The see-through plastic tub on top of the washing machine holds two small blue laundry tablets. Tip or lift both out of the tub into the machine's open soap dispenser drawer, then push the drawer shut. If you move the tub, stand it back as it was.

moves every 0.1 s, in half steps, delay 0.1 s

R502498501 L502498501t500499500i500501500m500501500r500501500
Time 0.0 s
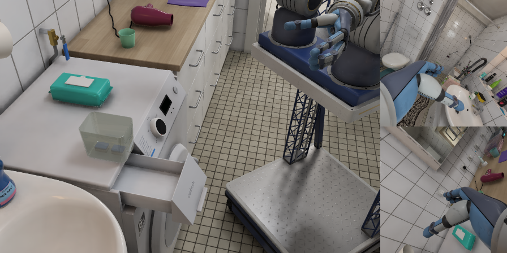C540 R477586525404489475473520594081t513490603i518589604m503589605r489590602e572529543 L547584410404515474473493596081t513510603i518411604m503411605r489410602e625528496

L487504501499502497500t500489501i500512501m500512500r500512500
L461514499499506491500t500488501i500514501r500512500
L438524498499510487500t500486500i500513500m500512500r500511500
R503498503 L425532499500512485500t500489500i500509500m500511500r500511500
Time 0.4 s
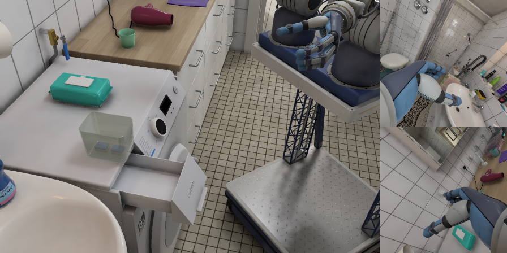C540 R477586525404489475473520594081t513490603i518589604m503589605r489590602e572529543 L537588410405521479478495597058t513496604i518427605m503424605r489423602e619527492

L417540503499514482500t500488500i500506500m500504500r500508500
L410546508499516482500t500496500m500504500r500504500
L410552513499516482500t501487499i500507500m500504500r500502500
R502498501 L413554518497516481500t502476495i500514498m500509499
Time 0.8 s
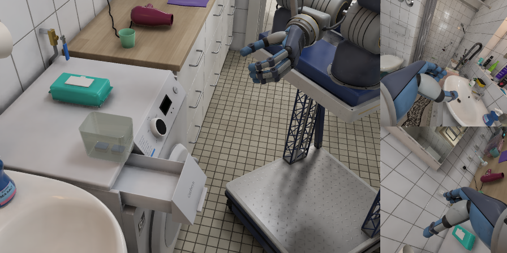C540 R477586525404489475473520594081t513490603i518589604m503589605r489590602e572529544 L520598412406532488487498599043t513487604i518432605m503430605r490430602e604529484

L417558522495516481500t500503500i500499500m500501500
L420562527496516483500
L421564528496516483500
L423566529494516482500m500499500
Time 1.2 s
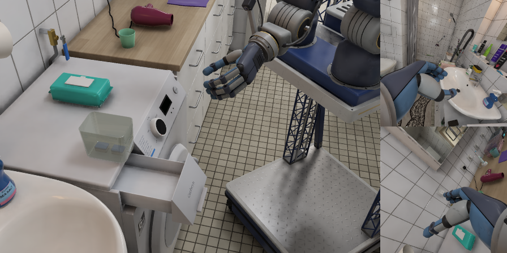C540 R477586525404489475473520594081t513490603i518589604m503589605r489590602e572529544 L502612417410544498499502600043t513488604i518432605m503431605r490431602e588534478

L424568532494516482500
L428568533493516484500
L428568533495516485500
L428570533495516485500
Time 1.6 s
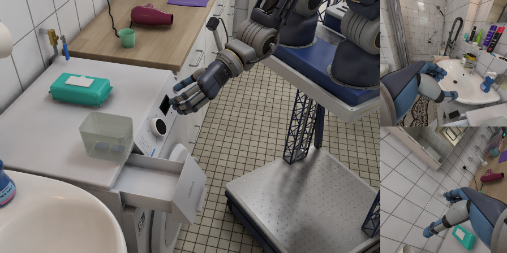C540 R477586525404489475473520594081t513490603i518589604m503589605r489590602e572529544 L486627424417555506511506599046t513490604i518432605m503431605r490431602e572542475

L429570536495516485500
L429570536495516487500
L429570536495516487500
L432572535493514486500
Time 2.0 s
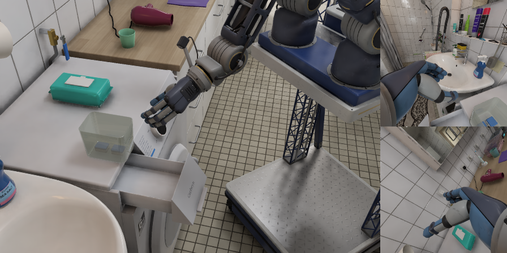C540 R477586525404489475473520594081t513490603i518589604m503589605r489590602e572529544 L471643432424564513524508597046t513490604i518432605m503431605r490431602e558554475

L436566534495514487500
L442562530494514489500
L453552526495512491500
L462544523497510492500
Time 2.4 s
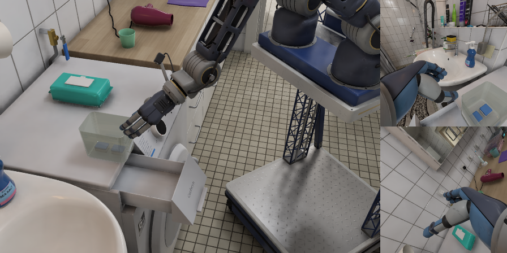C540 R477586525404489475473520594081t513490603i518589604m503589605r489590602e572529544 L458657439432571518534510593046t513490604i518432605m503431605r490431602e547566477

L476526516498506495500e478528511
L492510508e488514508
Le497504503
hold
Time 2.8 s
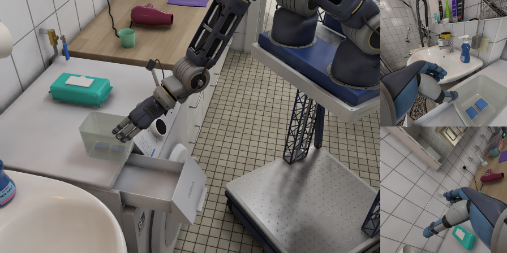C540 R477586525404489475473520594081t513490603i518589604m503589605r489590602e572528544 L455661441434573519537510592046t513490604i518432605m503431605r490431602e544569479

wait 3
L502496501
hold
L504496502
hold
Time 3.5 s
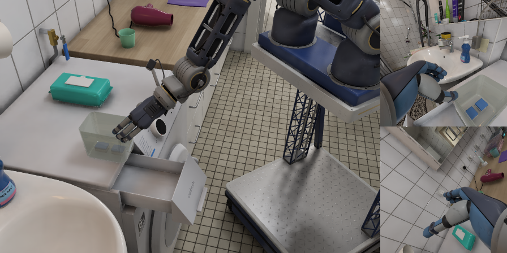C540 R477586525404489475473520594081t513490603i518589604m503589605r489590602e572529544 L455661441434573519537510592046t513490604i518432605m503431605r490431602e544569479

hold
L488516504t500494500i500505500m500505500r500505500
L472536506
L465546507500502500500i500505500m500505500r500505500
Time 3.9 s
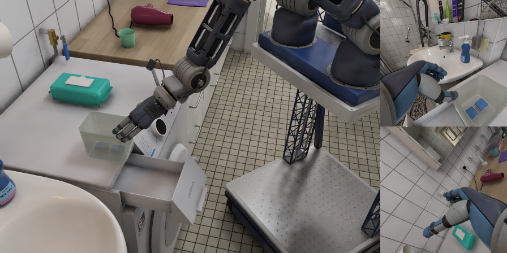C540 R477586525404489475473520594081t513490603i518589604m503589605r489590602e572529544 L452664441434573519537510592038t513486604i518435605m503435605r490434602e542573479

L464544509t500496500i500505500m500505500r500505500
L468540510t500496500i500505500m500505500r500505500
L469534511i500505500m500505500r500505500
L475526507t500496500i500506500m500505500r500505500
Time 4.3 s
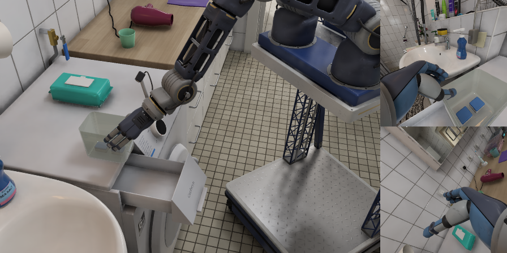C540 R477586525404489475473520594081t513490603i518589604m503589605r489590602e573529544 L446673443434573519538510592029t513482604i518440605m503440605r490439602e536583480

L481520505t500496500i500506500m500505500r500505500
L490510503t500496500i500506500m500505500r500505500
Lt500496500i500506500m500505500r500505500
Lt499496500i500506500m500505500r500505500
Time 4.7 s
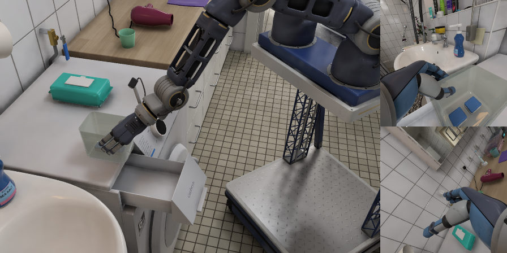C540 R477586525404489475473520594081t513490603i518589604m503589605r489590602e573529544 L442676444434573519538510592018t513478605i518448606m503446605r490446602e535587481

Lt499496500i500506500m500505500r500505500
Lt500495500i500506500m500505500r500506500
Lt500495500i500506500m500505500r500506500
Lt500495500m500506500r500506500
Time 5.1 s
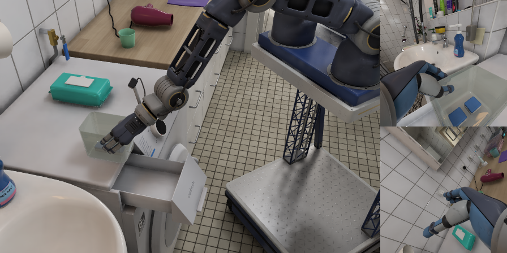C540 R477586525404489475473520594081t513490603i518589604m503589605r489590602e573529544 L442676444434573519538510592005t513472605i518455606m503453606r490453603e535587481

Lt500495500m500505500r500505500
Lt501493498i499506498m500502499r500507500
Lt502478490i498515493m500505496
Lt505466479i498523487m501508494
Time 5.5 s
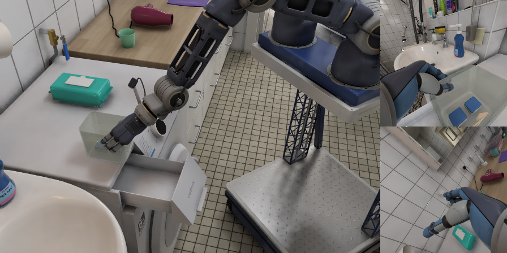C540 R477586525404489475473520594081t513490603i518589604m503589605r489590602e572529544 L442676444434573519538510592000t513469605i518456606m503457605r489460603e535587481

Lt505463476i496525485m501509494r502507496
Li495525486m500509495r502509495
L502496501i496526485
L502490501r502506496
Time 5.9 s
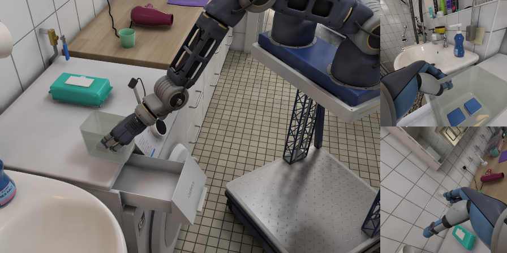C540 R477586525404489475473520594081t513490603i518589604m503589605r489590602e573529544 L442676444434573519538510592000t514467604i518457606m507459604r489462602e534587481

L502480501r503505497
L502470501
L502462501t504463476r501504498
L502458501
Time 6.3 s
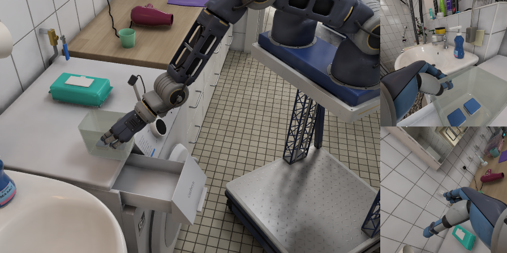C540 R477586525404489475473520594081t513490603i518589604m503589605r489590602e573529544 L442672444434573519538510592000t514467604i518458606m507459604r491462602e536583481

L502462501
L502476501
L502490501
hold
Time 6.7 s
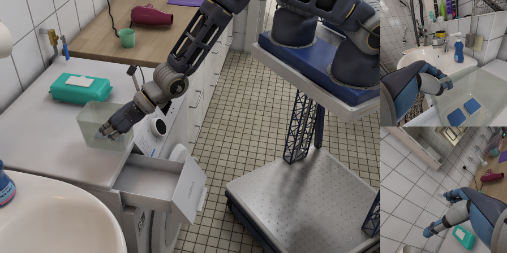C540 R477586525404489475473520594081t513490603i518589604m503589605r489590602e573529544 L442667444434573519538510592000t514467604i518458606m507459604r490462602e537580482

L502496501
hold
Le502500490
Le507496473
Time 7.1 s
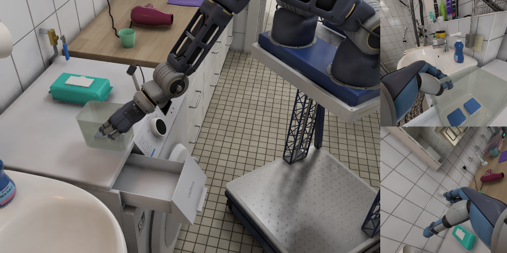C540 R477586525404489475473520594081t513490603i518589604m503589605r489590602e573529544 L442666444434573519538510592000t514467604i518458606m507459604r490462602e537580481

Le510496461
Le511498457
Le512500455
Le513502453
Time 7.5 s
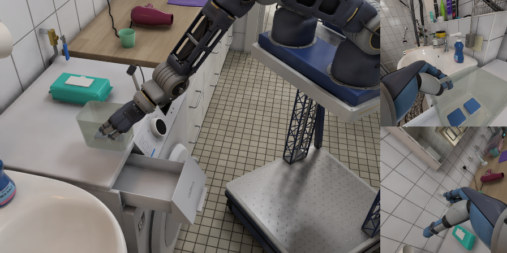C540 R477586525404489475473520594081t513490603i518589604m503589605r489590602e573529544 L442666444434573519538510592000t514467604i518458606m507459604r490462602e540579473

Le513504451
Le514508450
Le514510450
L502498501e517516444
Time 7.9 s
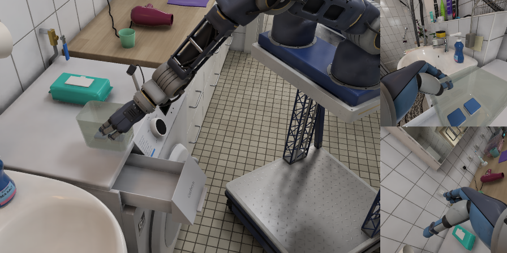C540 R477586525404489475473520594081t513490603i518589604m503589605r489590602e572529544 L442666444434573519538510592000t514467604i518458606m507459604r490462602e543580463

Lm498509495e518518447
L509494495494504498500e513510462
L517490485488508493500e511492485
L523486477479512489500m501504498e509480499
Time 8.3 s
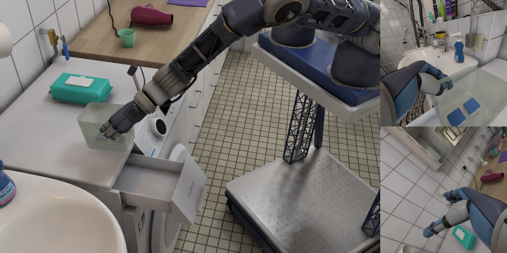C540 R477586525404489475473520594081t513490603i518589604m503589605r489590602e572528544 L444666442436575517540513591000t514467604i518457606m502460603r490462602e546581455

L526488474474514485500e508478508
L528488475473514482500e508476512
L527488476471514482500
L526488478470516483500m501506497
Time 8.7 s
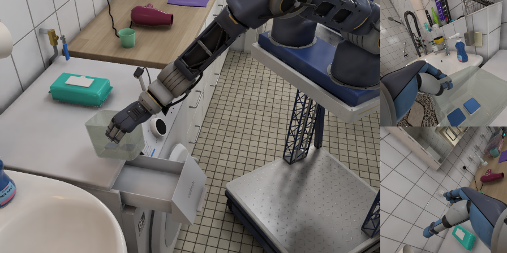C540 R477586525404489475473520594081t513490603i518589604m503589605r489590602e573529544 L449664436447585507551525582000t514467604i518457606m503459604r490462602e547576457

L525490480470516483500
L525492482470514483500
L521498485469514481500
L521502487469516481500
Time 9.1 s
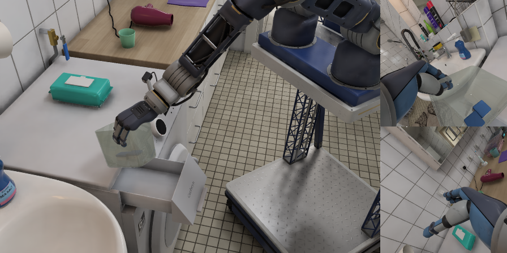C540 R477586525404489475473520594081t513490603i518589604m503589605r489590602e573529544 L454663432458591492564535568000t514467604i518457606m503459604r490462602e548573461

L520504489470516483500
L519506491470516483500
L516508492470514483500
L516508493470514483500
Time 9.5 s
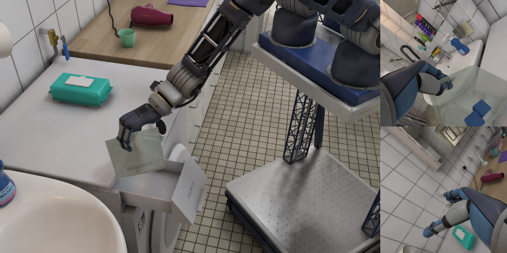C540 R477586525404489475473520594081t513490603i518589604m503589605r489590602e573529544 L458666428469591474577541549000t514467604i518457606m503459604r490462602e546572465

L517510496468516483500
L516512498468516483500
L513512499470516483500
L513514501470516483500
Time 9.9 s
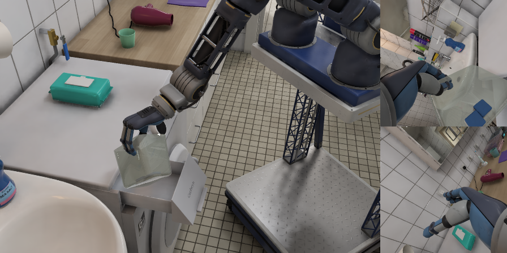C540 R477586525404489475473520594081t513490603i518589604m503589605r489590602e573529544 L461668427475588459586540533000t514467604i518457606m503459604r490462602e544573470

L512514503470516483500t503464476i496527484
L512516503470514483500
L511516505468516483500
L510516506469516481500
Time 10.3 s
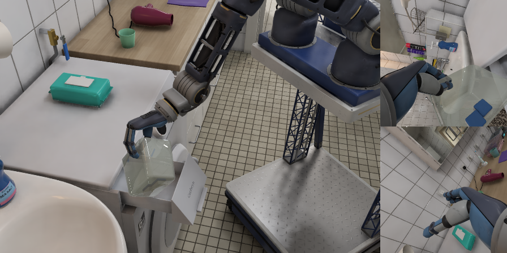C540 R477586525404489475473520594081t513490603i518589604m503589605r489590602e573529544 L463672427479579442593534513000t514467604i518457606m503459604r490462602e541576475

L510516508471516482500
L507520509470516483500e485520522
L504520510470516483500
L501518513470516483500
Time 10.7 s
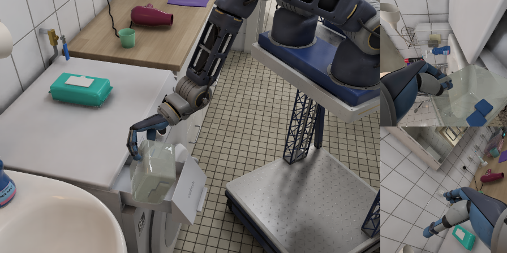C540 R477586525404489475473520594081t513490603i518589604m503589605r489590602e572529544 L465676428481567429597523496000t514467604i518457606m503459604r490462602e538580480

L499518517472514484500
L497518518474512485500
L494516519476512486500
L494514519479512487500e489522521
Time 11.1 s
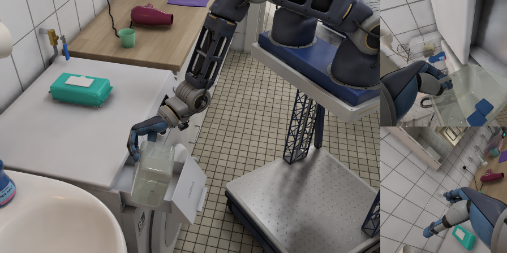C540 R477586525404489475473520594081t513490603i518589604m503589605r489590602e572529544 L464680432480554419598510482000t514467604i518457606m503459604r490462602e534585488

L494512519481510488500e493516506
L495512517480510490500e494516498
L495512517482510491500e495516496
L495512517483510489500e495516496
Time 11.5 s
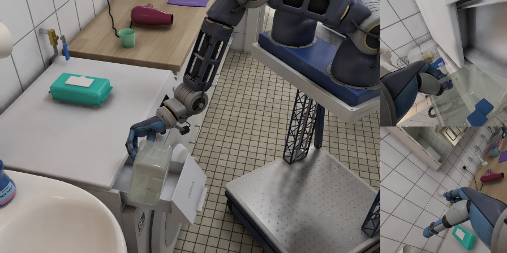C540 R477586525404489475473520594081t513490603i518589604m503589605r489590602e572529544 L462682435477545413597499474000t514467604i518457606m503459604r490462602e533589488

L494512519481510488500e495516496
L495514517481510488500e495516491
L495512517482508491500t502464477i496528483e494518493
L496512516482508491500e496516494
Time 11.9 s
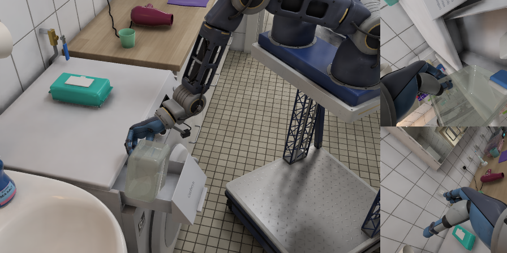C540 R477586525404489475473520594081t513490603i518589604m503589605r489590602e572528544 L460685439474534410594488469000t514467604i518457606m503459604r490462602e532592487

L498512516485510489500e496516500
L499508513488508493500e496512505
hold
hold
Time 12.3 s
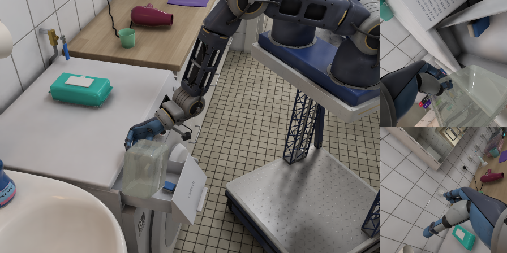C540 R477586525404489475473520594081t513490603i518589604m503589605r489590602e572528544 L460687441471528408592480465000t514467604i518457606m503459604r490462602e531594488

hold
hold
L504490491508494506500
L507482483520490510500
